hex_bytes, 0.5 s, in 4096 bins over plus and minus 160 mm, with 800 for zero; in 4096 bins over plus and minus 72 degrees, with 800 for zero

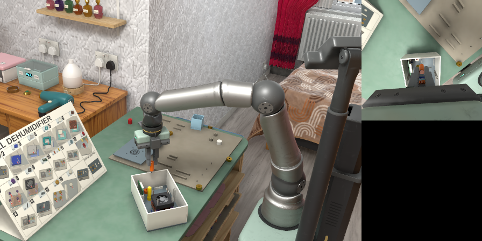R -63 784 1149, 1 100 0, 93 -1 36, 13. Base. Camera 921, 2 47 88, 100 -5 0

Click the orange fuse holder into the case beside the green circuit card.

7D373CAD380680281BEFF800800800
